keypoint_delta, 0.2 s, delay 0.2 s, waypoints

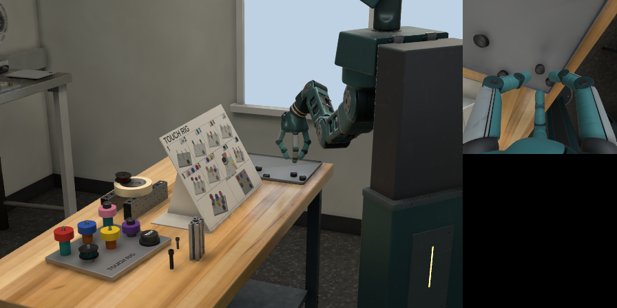R 207 704 2134, 0 100 0, 86 0 -51, 36, tips 0 -26 152, 23 13 152, -23 13 152. Base. Camera 780, 0 31 95, 100 1 0

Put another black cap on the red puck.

R500528500501499501501499501t500500500i500500500m500500500 B500500499
